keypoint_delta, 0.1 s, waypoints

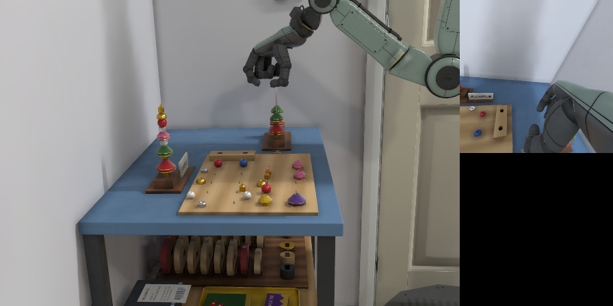R 81 218 1295, -17 97 -19, -77 -1 64, 18, tips 22 30 128, 23 82 130, 8 53 89, -13 49 80. Base. Camera 1155, -1 29 96, 100 4 0

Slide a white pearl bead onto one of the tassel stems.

R453529416501502510507501502t500503500i500497500m500500500r500500499 B499500500
